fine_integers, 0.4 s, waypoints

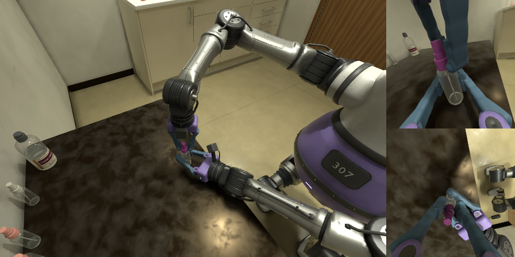R 536 -320 86, -1 0 -100, -83 55 1, 20. L 546 -320 38, 42 -90 -14, -90 -43 1, 20. Camera 702 32 578, -34 -60 -73, -86 51 -1
53626,-31990,8641,14784,-27626,-26,1959,54645,-31963,3825,16555,-10368,14206,1992

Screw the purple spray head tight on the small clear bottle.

53932,-31936,8537,14716,-27762,61,4234,54181,-32322,3817,16511,-10473,14318,0
